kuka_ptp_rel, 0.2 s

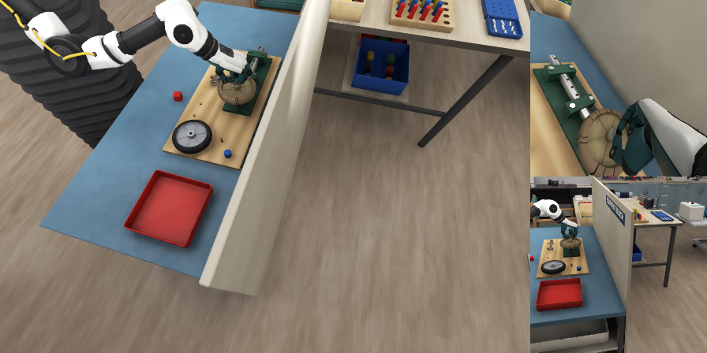R joints 23 31 85 26 -71 5, 546 -446 112, 0 -1 -100, 99 -13 0, 1, tips 18 34 106, 18 58 108, 7 43 64, -10 40 57, -21 40 52. Torso joints 380. Base. Camera 465 -1047 647, 12 44 -89, 96 -29 -2

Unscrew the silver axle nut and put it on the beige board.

PTP_REL {A1 3.71, A2 3.32, A3 -5.65, A4 16.29, A5 -1.78, A6 -23.29}
GRIP(0.0)
SET_middle({middle_x 0.0, middle_y 1.0, middle_z -0.5})
SET_ring({ring_x -0.9, ring_y 0.7, ring_z -0.7})
